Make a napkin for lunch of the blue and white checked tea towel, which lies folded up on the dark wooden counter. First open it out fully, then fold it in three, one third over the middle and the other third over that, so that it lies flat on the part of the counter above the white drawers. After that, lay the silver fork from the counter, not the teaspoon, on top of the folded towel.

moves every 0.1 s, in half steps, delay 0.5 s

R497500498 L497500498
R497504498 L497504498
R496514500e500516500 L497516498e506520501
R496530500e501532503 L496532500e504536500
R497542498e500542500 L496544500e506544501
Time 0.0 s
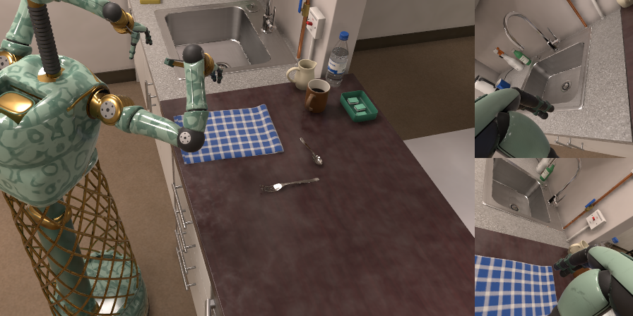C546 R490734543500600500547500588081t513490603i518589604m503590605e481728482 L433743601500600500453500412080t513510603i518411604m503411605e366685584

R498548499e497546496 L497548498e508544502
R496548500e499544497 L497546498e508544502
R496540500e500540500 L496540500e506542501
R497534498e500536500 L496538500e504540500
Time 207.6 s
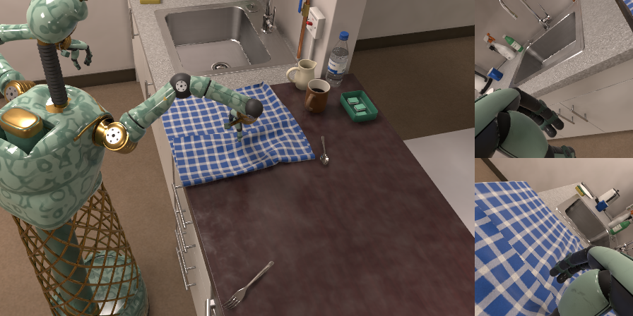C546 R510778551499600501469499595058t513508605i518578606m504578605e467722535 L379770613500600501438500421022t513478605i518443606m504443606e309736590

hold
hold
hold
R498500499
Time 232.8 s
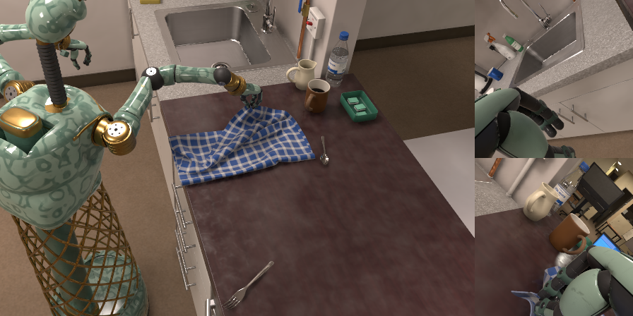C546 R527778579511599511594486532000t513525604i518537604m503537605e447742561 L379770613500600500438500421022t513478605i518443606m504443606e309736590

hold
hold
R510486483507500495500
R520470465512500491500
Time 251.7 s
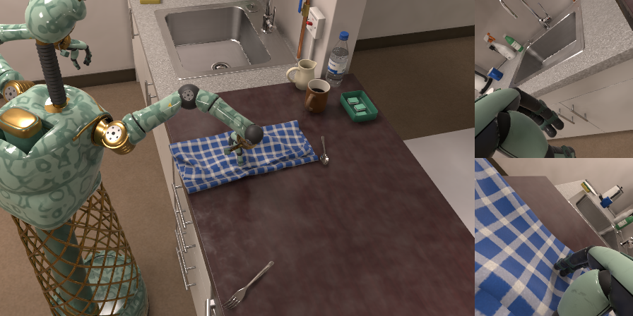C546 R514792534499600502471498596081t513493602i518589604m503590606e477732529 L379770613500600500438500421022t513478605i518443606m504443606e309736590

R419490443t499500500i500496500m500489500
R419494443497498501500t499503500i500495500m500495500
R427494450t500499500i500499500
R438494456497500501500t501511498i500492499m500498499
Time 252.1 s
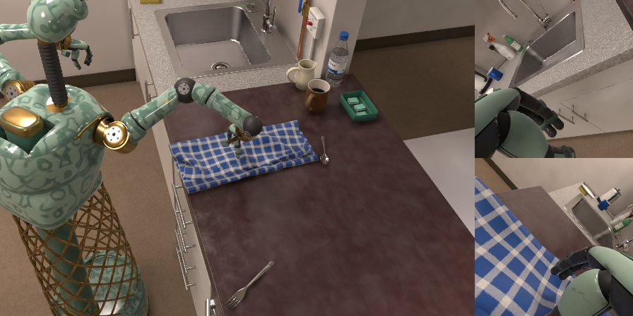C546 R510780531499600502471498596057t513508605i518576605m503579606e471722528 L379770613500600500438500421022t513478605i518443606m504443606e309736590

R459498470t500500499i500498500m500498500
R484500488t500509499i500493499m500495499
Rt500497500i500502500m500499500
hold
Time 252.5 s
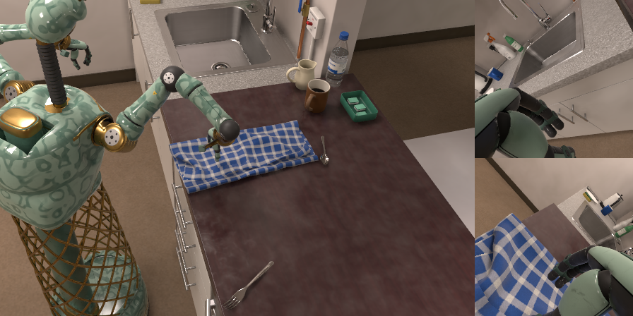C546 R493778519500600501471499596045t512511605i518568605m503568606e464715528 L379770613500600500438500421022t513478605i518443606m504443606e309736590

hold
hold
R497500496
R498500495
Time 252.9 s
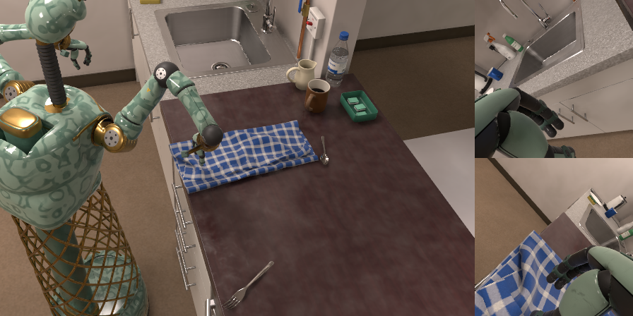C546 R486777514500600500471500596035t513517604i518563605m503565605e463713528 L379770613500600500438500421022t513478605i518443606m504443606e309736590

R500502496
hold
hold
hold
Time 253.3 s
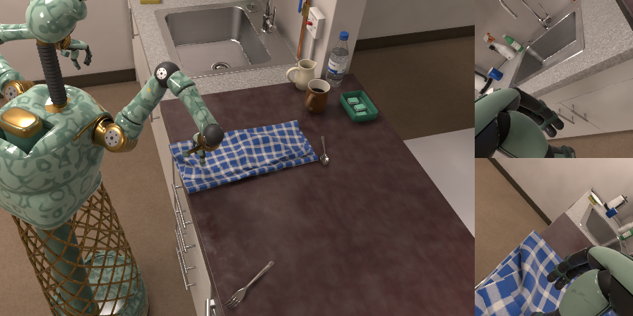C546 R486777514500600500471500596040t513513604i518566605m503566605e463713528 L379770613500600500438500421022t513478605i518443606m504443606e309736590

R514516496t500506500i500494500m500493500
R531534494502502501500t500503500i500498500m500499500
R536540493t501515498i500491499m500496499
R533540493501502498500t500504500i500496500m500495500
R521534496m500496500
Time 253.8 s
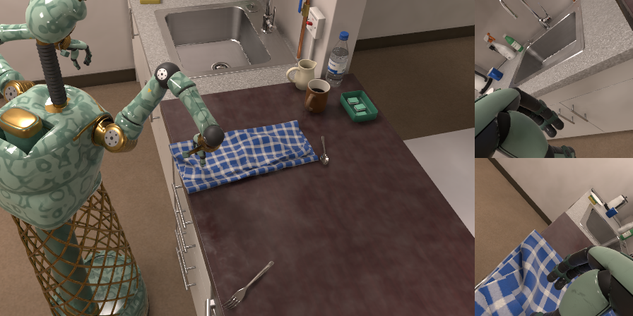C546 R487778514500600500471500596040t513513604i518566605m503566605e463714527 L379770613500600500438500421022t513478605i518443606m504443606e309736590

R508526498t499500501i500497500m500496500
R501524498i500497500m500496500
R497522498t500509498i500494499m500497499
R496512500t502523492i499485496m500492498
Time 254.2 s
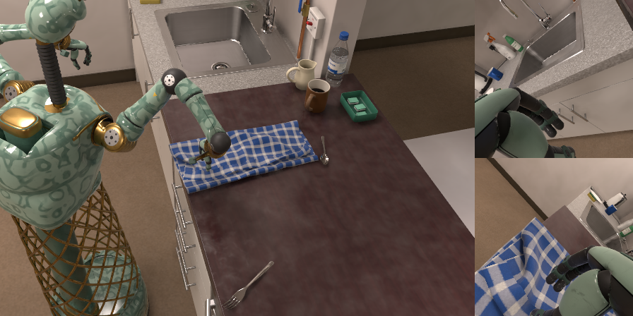C546 R493785513499600501472499596027t513521603i518560605m503562605e471719524 L379770613500600500438500421022t513478605i518443606m504443606e309736590

R498504499t500503500i500499500m500499500
Rt501508498i500495499m500496500
Rt501510497i500492497m500496499
Rt501507498i500494498m500496499
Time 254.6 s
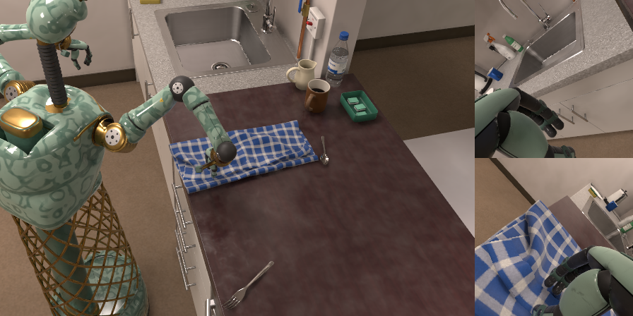C546 R495791512500600501472499596021t513522604i518556605m503557605e473722523 L379770613500600500438500421022t513478605i518443606m504443606e309736590

Rt500502500i500496500m500498500
Rt500499501i500498500m500500501
Rt500497501i500499500
Ri500499500
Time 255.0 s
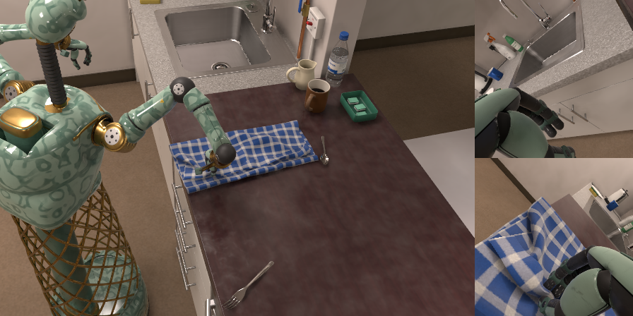C546 R495792512500600501472499596006t513533602i518551604m503552604e473722523 L379770613500600500438500421022t513478605i518443606m504443606e309736590

Rt500497501
Rt500497501i500500501
Ri500501500
Rt500498501
Rt500500501i499500500
Rt501511497i500493498m500497499
Rt503523490i499485494m501492497
Rt505533481i499478489m501488495
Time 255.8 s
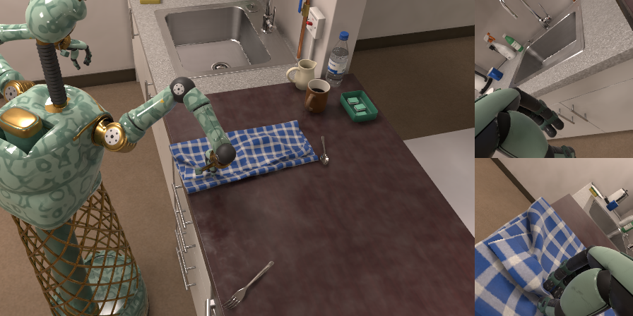C546 R495792512500600501473499596008t513530604i518550604m503550605e473722523 L379770613500600500438500421022t513478605i518443606m504443606e309736590

hold
hold
Ri499479490m500489495
Ri498478489
Rt504530482m500488495
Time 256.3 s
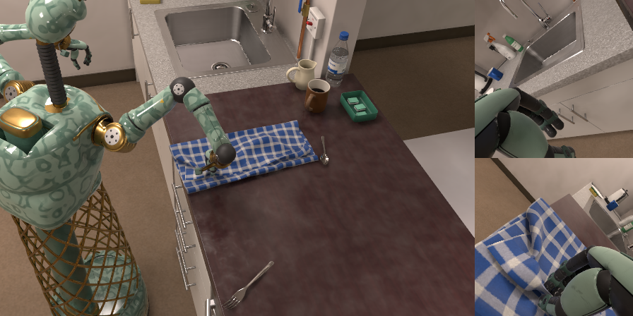C546 R495792512500600501473499596001t513534603i518548604m504548604e473722523 L379770613500600500438500421022t513478605i518443606m504443606e309736590

Rt505531481
R500486491i498478488m501488494
R502470480t505532481i498477488
R501474482
hold
Rm500488494
hold
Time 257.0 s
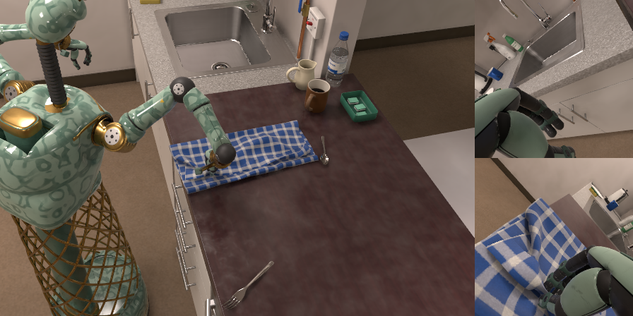C546 R495791512500600501473499596000t513534603i518547604m503547605e473721523 L379770613500600500438500421022t513478605i518443606m504443606e309736590

Rt505533480
Rm501488494
hold
R497498501m501487494
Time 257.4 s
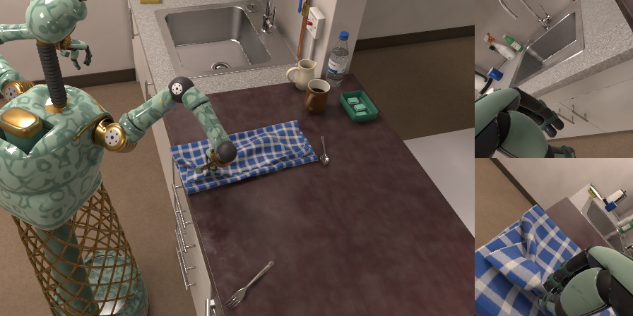C546 R496788510500600501473499596000t513534603i518547605m504547605e473720522 L379770613500600500438500421022t513478605i518443606m504443606e309736590

hold
R497500501i498476487
hold
Rt505534479
R498504499i498476487
R499516497
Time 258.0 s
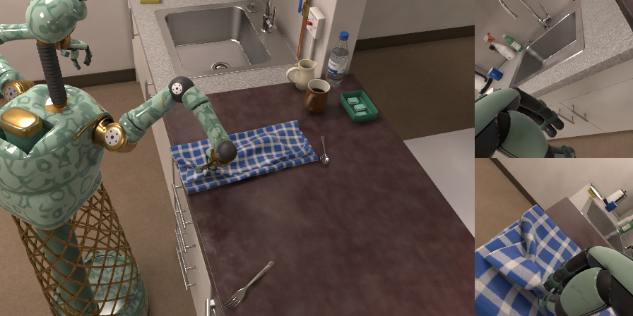C546 R496787510500600501472499596000t513534603i518547605m501546605e473720522 L379770613500600500438500421022t513478605i518443606m504443606e309736590

R497520496t505532481i498477488
R497512496t503520491i499487494m503495497
Rt501500499i500502499m503504499
Rt500490501i500509500m502510500
Rt499488501i500510500m501510500
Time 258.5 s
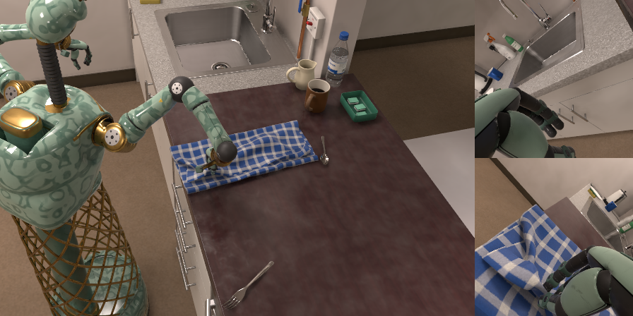C546 R496789510500600501472499596000t513534604i518547605m500546605e473721522 L379770613500600500438500421022t513478605i518443606m504443606e309736590

Rt499489501
Rt500495500i500503500m500503500
Rt500499500
R496492500i500499500m500499500
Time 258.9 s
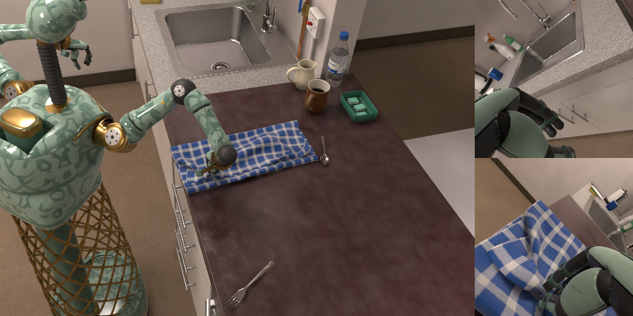C546 R496791510500600501472499596002t513533603i518548605m503548605e474722521 L379770613500600500438500421022t513478605i518443606m504443606e309736590

R494476499
R492462498
R492458498
R491464500
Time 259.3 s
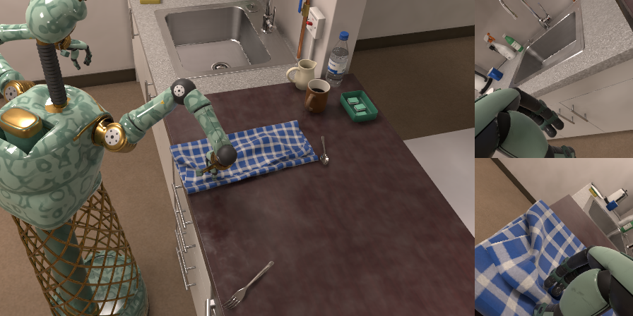C546 R496791510500600501473499596021t513522604i518556605m503557605e474722521 L379770613500600500438500421022t513478605i518443606m504443606e309736590

R494482499
hold
hold
R498500499
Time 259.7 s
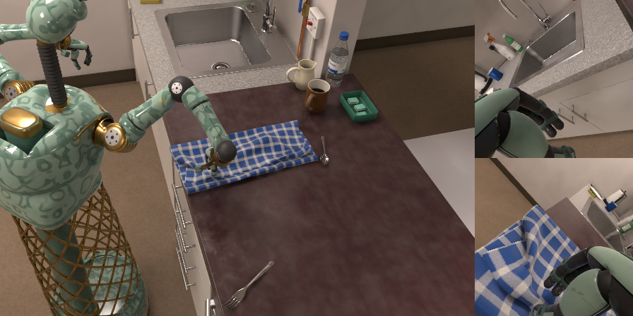C546 R495785510500600501473499596020t512523604i518556605m503556605e471719522 L379770613500600500438500421022t513478605i518443606m504443606e309736590

hold
R492500498498502499500t500493500i500508500m500508500 L507500495500502500500t500494500i500507500m500506500
R482502495494506499500t500490500i500510500m500510500 L530500487502510497500
R474504490489508499500 L555500480503516495500t500494500i500507500m500506500
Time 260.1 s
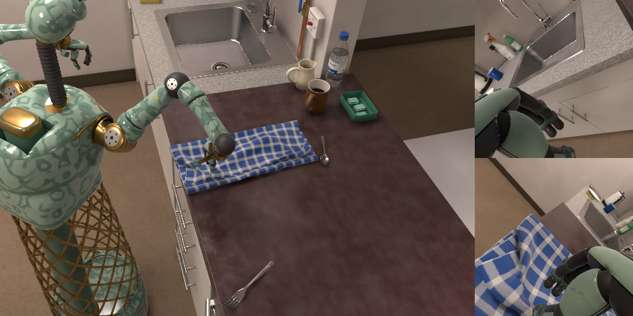C546 R495781510500600501473499596020t512523604i518556605m503556605e470718522 L379770613500600500438500421022t513478605i518443606m504443606e309736590

R470506488488510498500 L575500473506522494500t500494499i500507499m500506499
R471506491488510498500 L588500466507524492500t500495499i500507499m500506499
R471506491487510499500 L594502463505526491500t500495500i500507500m500506500
R470506488485510498500 L594502463505528491500i500505500m500505500
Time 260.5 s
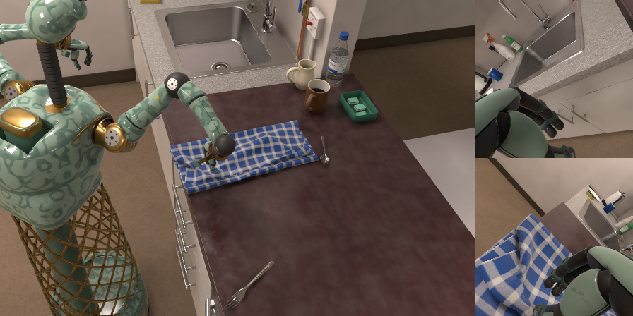C546 R494781509500600500474500596027t512520604i518559605m503559605e469717524 L381770612500600501437500422017t513476605i518446606m504445606e311734591

R470506488486510497500 L592500462506528490500t500497500m500505500
R469504490488510498500 L590502459506528490500t500497499m500501499
R469504490488510500500 L584506453504528489500t501487495i499510496m500504498e575498514
R475504491491506500500 L580508446503530486500t503475488i498518492m500508496e571508512
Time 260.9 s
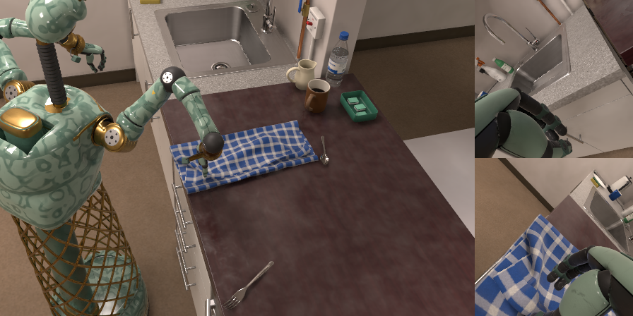C546 R488783507502599490481510598040t512513604i518565605m503565605e465716529 L399770606504600504425506434002t513469604i518454605m504453605e325725595

R486502497496502500500 L579510441503532486500t503478489i498516492m500507496e571510508
L578512438503532486500t503488495i499510496m500503499e573512504
L578512438503532486500t502497499i500502499m501500500e573516500
L576512437503532486500t501501500i500499500m500499501e573522497
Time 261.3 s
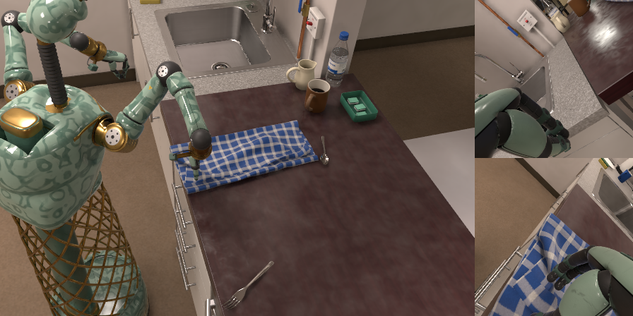C546 R482784505502598480490521597040t512513604i518566605m503566605e462716534 L420770597511599507413513452000t513466604i518457606m504457605e343721597

L571512434503530486500i499500500e570526493
L566514431502528488500e569528488
L558514425500526488500m500501500e567530483
L550516418500524488500e565532479
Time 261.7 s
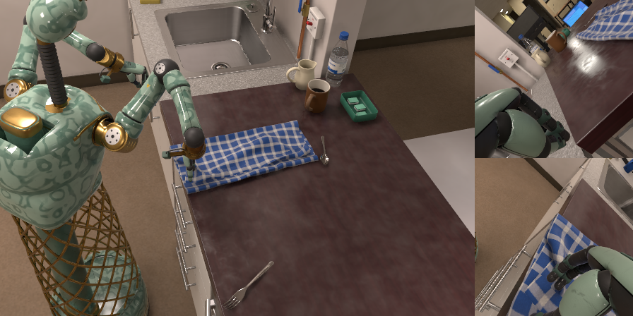C546 R479785504502597476491524597040t512513604i518566605m503566605e461716535 L438773584522597506406522474000t511462603i519460605m503459604e359723598

L546518414500522488500e565536474
L544518413500520488500
L543518414499520490500
L540518420499520490500
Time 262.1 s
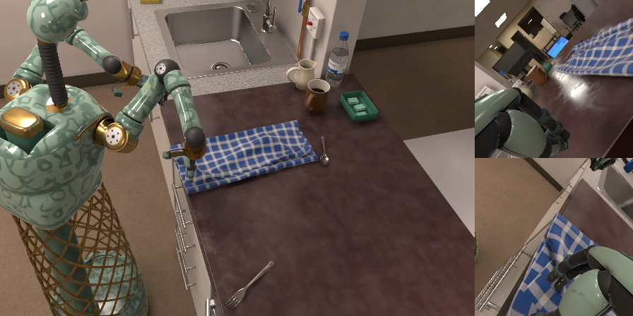C546 R480785504502597476491524597040t512513604i518566605m503566605e461716535 L455776569530595502405530495000t511465603i518459605m503458605e374728594

L532518435499516490500
L520518456499512493500
L509520475
L501522489499502497500
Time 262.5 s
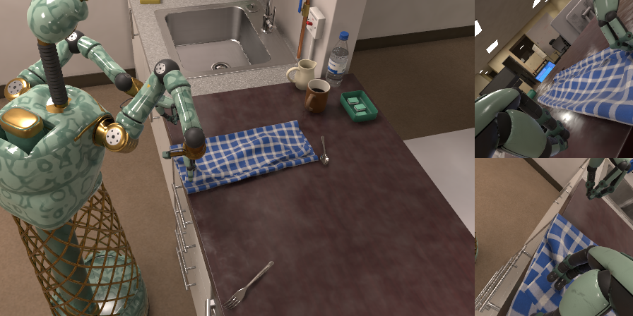C546 R480785504502597476491524597040t512513604i518566605m503566605e461716535 L466780550537593496408537511000t511465603i518458605m503458605e387735587

L497526496e509532500
L497528498e508536502
L497528498t501495498i500505498m500502499e506534501
L497524498t503481491i498514493m501506496e504528500
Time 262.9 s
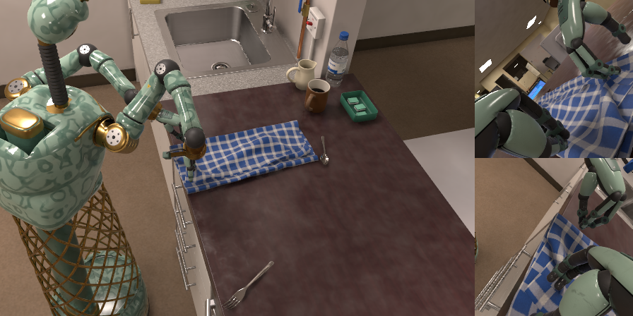C546 R480785504502597476491524597040t512513604i518566605m503566605e461716535 L473784537541591491411541521000t511465603i518458605m503458605e394740582

Lt505469482i497522487m501511493e503516499
Lt507468480i496522486m501511493
Li497520487
hold
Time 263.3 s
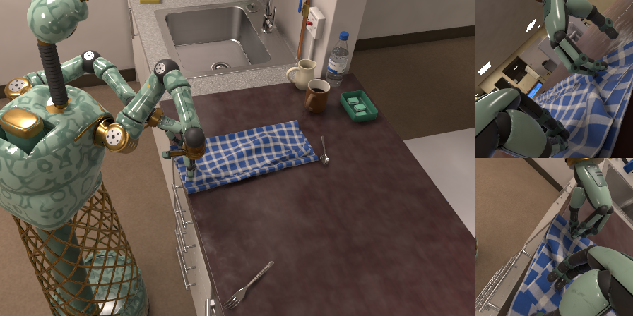C546 R480784504502597476491524597040t512513604i518566605m503566605e461716535 L473790536541591491412542521000t511465603i518458605m503458605e395747583

R496506500 L497502501
R493520508
R491528511 L496504500
R494526506
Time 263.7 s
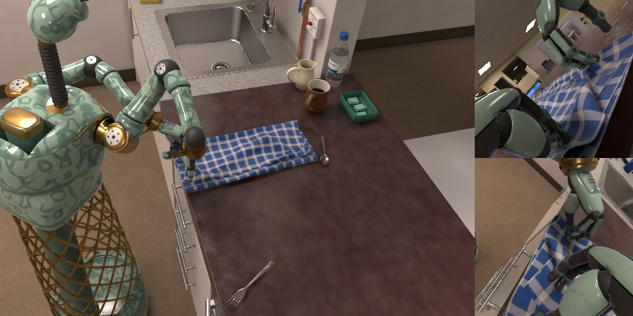C546 R480785504502597476491524597040t512513604i518566605m503566605e461716535 L473792536541591491412542521000t511459602i517464603m504458605e395749583

R497518498
R499508490
R503502483
R505504480
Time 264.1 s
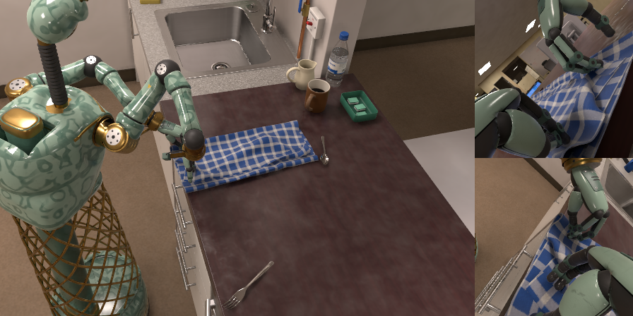C546 R479788505502597476491524597040t512513604i518566605m503566605e461717536 L473792536541591491412542521000t511459602i517464603m504458605e395750583

R506504478i500499501 L499502497
R504504477i500498501
R504504481i500496501
R502506488t500501500i500499500
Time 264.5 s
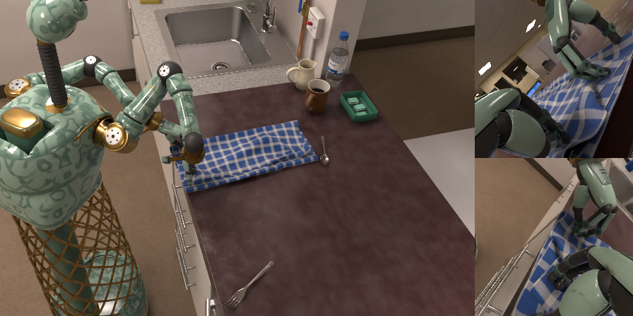C546 R479790504502597477491523597041t512513604i518567605m503566605e464718534 L473792537541591491412543521000t511459602i517464603m504458605e395750583

R500506491t501507500i499495500m500498500
Rt501515498i499490499m500496499
Rt500499500i500499500m500500501
Ri500496500
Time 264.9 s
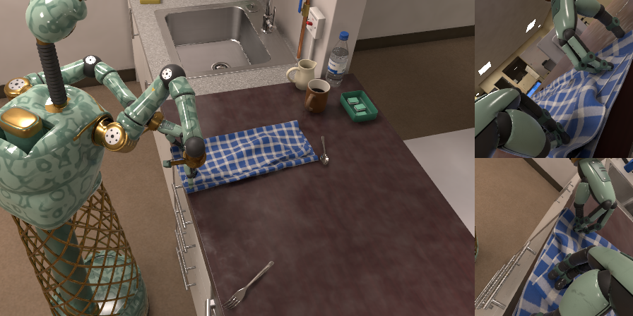C546 R480790501502597478491522597043t512513604i518570606m503566605e466718531 L473792536541591491412542521000t511459602i517464603m504458605e396750582

Rt500503500i500497500m500498500
Rt501512498i500493500m500495499
Rt501510499i500495500m500496499
R498504495t500504500
